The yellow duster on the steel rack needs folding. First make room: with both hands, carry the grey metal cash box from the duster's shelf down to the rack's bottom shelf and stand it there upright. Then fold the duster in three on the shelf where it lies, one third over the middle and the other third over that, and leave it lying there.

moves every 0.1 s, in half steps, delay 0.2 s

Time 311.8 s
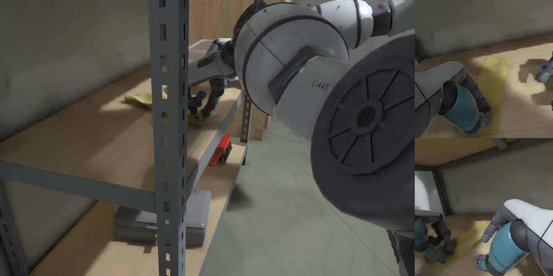C527 R509564461466566434406470518015t521533653i523583655m509554593e657506473 L498574428501595532600501495000t521458653i524428655m509446593e538524294

Lt501487496i502514495m500501496
Lt501486496i502514495
Lm500500496
Lm500500496
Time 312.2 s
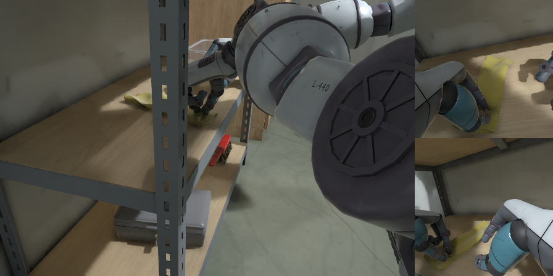C527 R509564461466566434406470518015t521533653i523583655m509554593e657506473 L498573428501595532600501495000t522453652i525434653m509447590e538524294

Lm500500496
Lt502488496m500500496
Lm500500496
Li502511496m500500496
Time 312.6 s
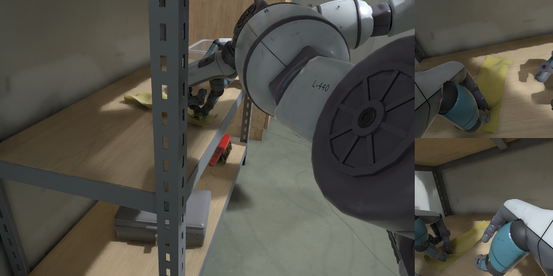C527 R509564461466566434406470518015t521533653i523583655m509554593e657506473 L498573428501595532600501495000t521453652i525434653m509447585e538524294

Lm500500497
Lm500499497
Li502511496
Lm500498499
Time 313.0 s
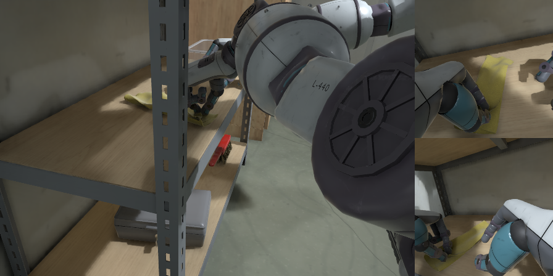C527 R509564461466566434406470518015t521533653i523583655m509554593e657506473 L498573428501595532600501495000t521453652i525435653m509446580e538524294

L500498500499500502500m500498499
L502496501t502487496i502512496
L505492503500500504500
L508488502498500508500
L511488501497500510500t502486495i502512495
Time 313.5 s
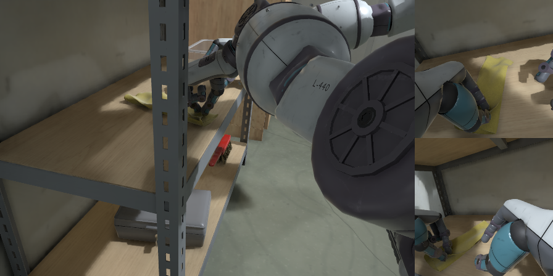C527 R509564461466566434406470518015t521533653i523583655m509554593e657506473 L498573428499595532600502495000t521453652i526435654m509444578e539525294

L513488502497500512500
L516492503496500513500
L517492506494500513500
L515494505495498511500
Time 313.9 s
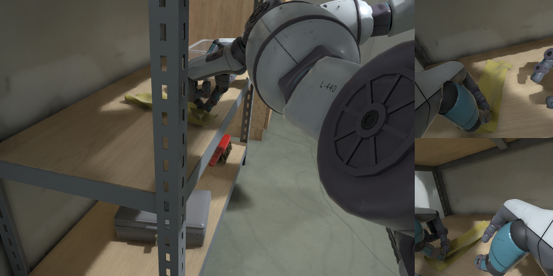C527 R509564461466567434406470518015t521533653i523583655m509554593e657506473 L500570428492595530599510495000t522453652i526435654m509444578e540525295

L510494503496498509500
L506496501
hold
hold
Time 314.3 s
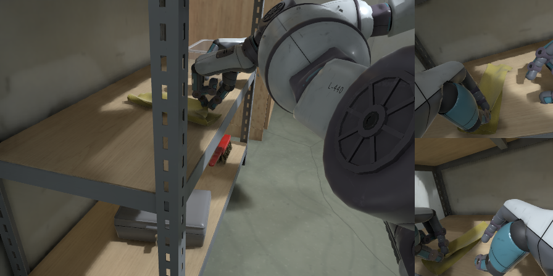C527 R509564461466566434406470518015t521533653i523583655m509554593e657506473 L502569429486595527599516496000t522453652i526435654m509444578e542526298

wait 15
R490500502501502498500
R480498504501506494500t501505499i500496499m500500499
R463498507503510488500t501501500i500499500m500500501e477472551
R452498508505514485500t500502500i500498500m499500500e464458574
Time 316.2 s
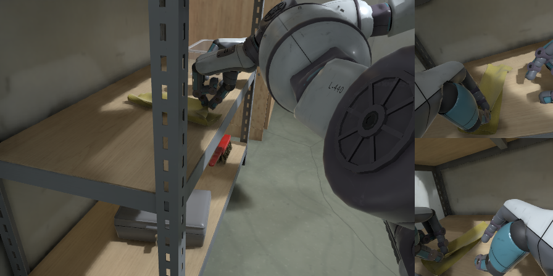C527 R509564461465567434406470519015t521533653i523583655m509554593e657506473 L502569429486595526599516496000t522453652i526435654m509444578e542526298

R442496510506516483500t500505499i500496499m500500497
R442496510504518482500t500499500i500501500m499500500
R444494511505518485500m500500501
R445496509505516485500
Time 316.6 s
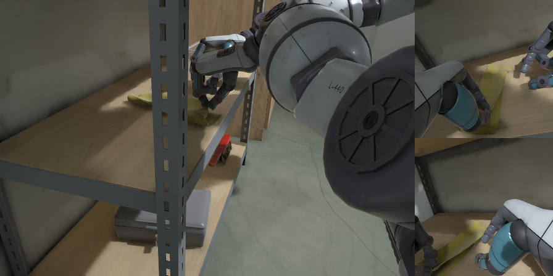C527 R498564463467573440406480528009t522538653i523579654m508554591e647496490 L502569429485595526599516496000t522453652i526435654m509444578e542526298

R444500506505514485500
R441504507505514485500
R440508504506514487500
R440510500506514487500
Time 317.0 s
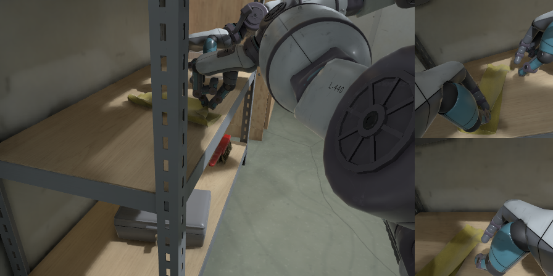C527 R488564465469577444407489536013t522535653i523582654m508554593e639498491 L502569429485595526599516496000t522453652i526435654m509444578e542526298

R443512499506514487500
R445512498505512489500
R456508499504508491500
R469506500503506493500
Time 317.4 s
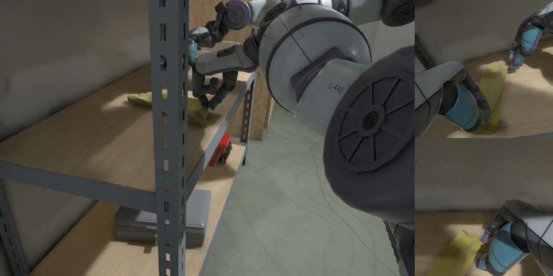C527 R476566465471581450411496545013t522534653i523582654m508554593e628509481 L502569429486595526599516496000t522453652i526435654m509444578e542526298

R484502501502504496500
hold
hold
hold
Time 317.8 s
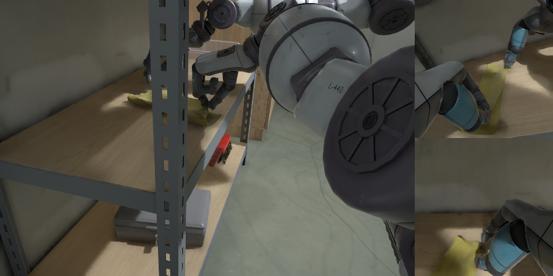C527 R469568465473584452413500549013t522534653i523582654m508554593e621513477 L502569429486595526599516496000t522453652i526435654m509444578e542526298

hold
R500500500
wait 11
R496512498t500499500i500501500
R495524497
R495528497499500497500
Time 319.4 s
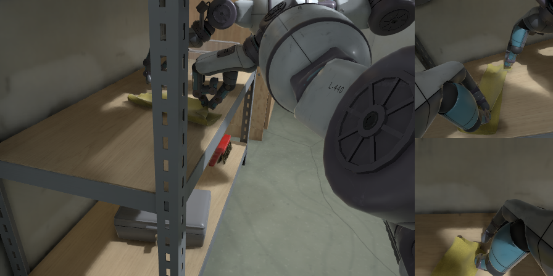C527 R469568465473584453413499549013t522534653i523582654m508554593e621513477 L502569429486595526599516495000t522453652i526435654m509444578e542526298

R494524499
hold
hold
R500500500
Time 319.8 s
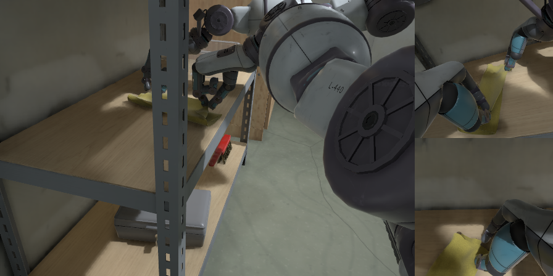C527 R468573465474584452413501549014t521534653i523582654m508554593e619514475 L502569429486595526599516495000t522453652i526435654m509444578e542526298

hold
hold
R500504500
R500508500
R501512498
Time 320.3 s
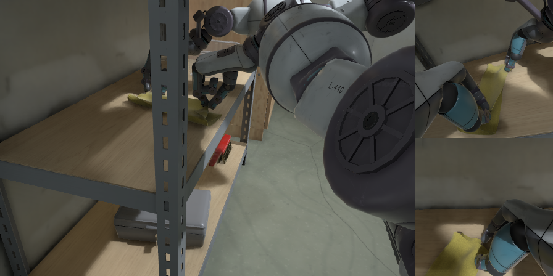C527 R467573465474584452413500549014t521534653i523582654m508554593e619515475 L502569429486595526599516496000t522453652i526435654m509444578e542526298

R500512500498500499500
R500510500
R500510500
R501506498
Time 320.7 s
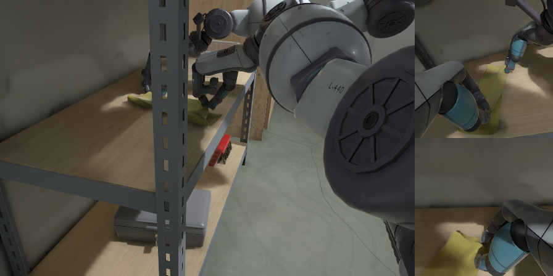C527 R467575465474584452413501549015t523534653i523582654m508554593e618515475 L502569429486595527599516495000t522453652i526435654m509444578e542526298

Rt497499500i499501500
Rt499502500i500498500m500500499
Rt499506499i500495499m500500496
Rt499508499i501493499
Rt499506499m500500496
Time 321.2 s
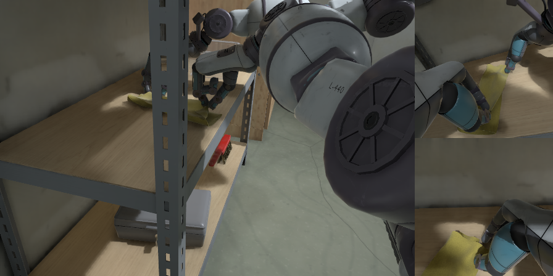C527 R468575465474584452413501549013t523534653i523581654m508554591e618515475 L502569429486595527599516495000t522453652i526435654m509444578e542526298

Rt497496501i499505501m500500503
Rt497493501m500500503
Rt496492501
Rt496493501m500500502
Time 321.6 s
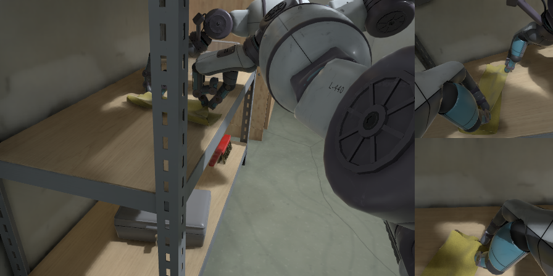C527 R467575465474584452413501549010t523537653i523580654m508554591e618515475 L502569429486595527599516496000t522453652i526435654m509444578e542526298

Rt496494501i499502501
R501504498501498498500t498500500i500499500
Rt499505499i501495499m500500499
R501506498t500512497i502489497m500500496
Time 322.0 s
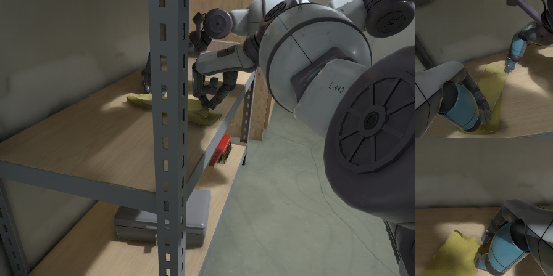C527 R467575465474584452413501549014t523534653i523582655m509554593e618515475 L502569429486595527599516495000t522453652i526435654m509444578e542526298

Rt500515497i502487497
Rt500513497i502489497m500500496
Rt500509498i501493498m500500496
R500502500t499506499i500495499m500500496
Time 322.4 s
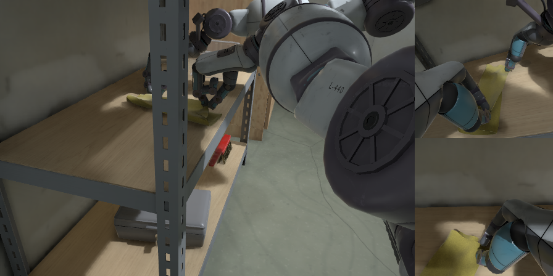C527 R468575465475584452412502548000t523545651i525571652m509554589e618514475 L502569429486595526599516495000t522453652i526435654m509444578e542526298

R500502500t499500501i499501501m500500496
R500504500t499496502i499505502m500500496
Rm500500496
Rm500501497
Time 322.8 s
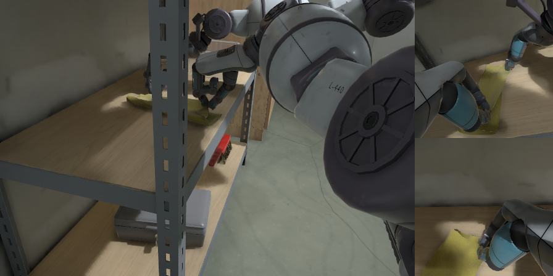C527 R468576465475584452412502548000t523550650i525568652m509554584e618514475 L502569429486595527599516495000t522453652i526435654m509444578e542526298

Rt498495502i500502501m500501499
Rt498497501i500500501m500500501
R501506498t498496501
R501506498t498501500i500496499
Rt499507498i501490497
Rt500510497i502488496m500501499
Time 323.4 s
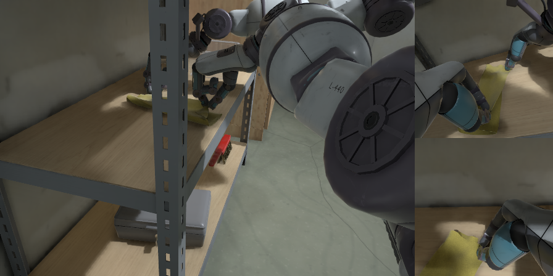C527 R467575465475584452412501548000t523549651i525571654m509555582e618514475 L502569429486595527599516495000t522453652i526435654m509444578e542526298

Rm500501498
R498504499t499509497i501492497m500501497
hold
hold
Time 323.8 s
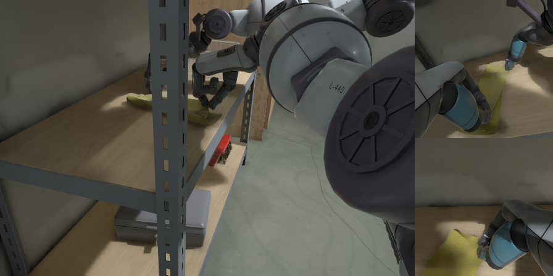C527 R468576465475584452412502548000t524551651i525566652m509556581e618514475 L502569429486595527599516495000t522453652i526435654m509444578e542526298

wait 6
R500496500t499508497 L499502502
R500490500t499502499i501498499m500500502 L498502504e493498501
R497486501498504499500t499491502i499508502m500500506 L496500505
R499488502495508496500t499490502i499508502m500499507 L495500506
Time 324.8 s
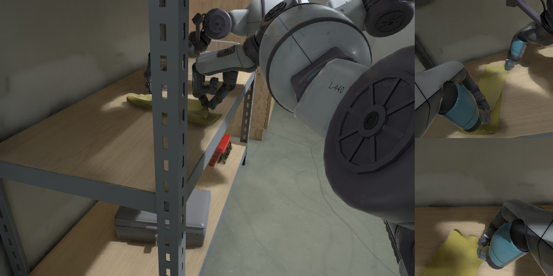C527 R468575465475584452412502548000t523551651i525566653m509556579e618514475 L502569429486595526599516495000t522453652i526435654m509444578e542526298

R499490502496512494500t499488502i498510502m500499506 L494502508
R498492504496512494500t499495501i499504501m500500503 L494502508
Rt500495500i499505500m500500503 L494502508
Rt500494500i499506500m500500503 L495502506
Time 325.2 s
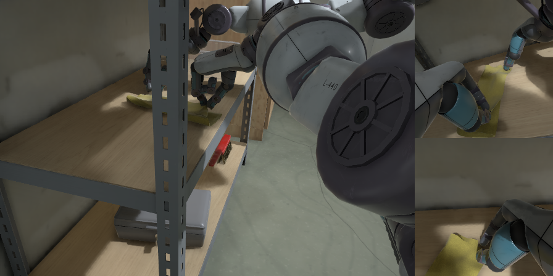C527 R467573465475584451415505552003t522542653i524575655m509555586e618515474 L501569430486595527599516495000t522453652i526435654m509444578e541526299

Rm500500503
Rm500500503 L499500502
hold
Rm500500502
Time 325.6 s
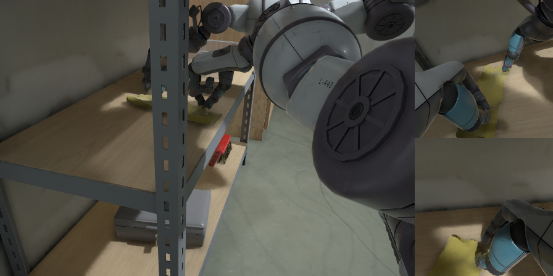C527 R467572465475583451417507555013t521535653i523581655m509555590e617516473 L500570431486595526599516495000t522453652i526435654m509444578e540526300

Rm500499501
hold
R500502500t500498500i500502500
R503508499501500503500
R505516498503500504500
R507520499503500504500
